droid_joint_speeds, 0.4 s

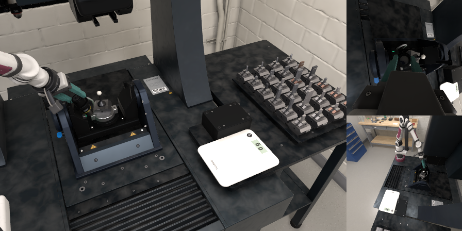R joints -56 16 118 -32 14 -3, 283 381 172, 41 43 -81, 91 -22 34, 35. Camera 267 -377 749, 31 66 -69, 91 -42 0

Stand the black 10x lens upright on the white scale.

[0.06, -0.17, -0.14, 0.50, 0.34, -0.62, 0.68]
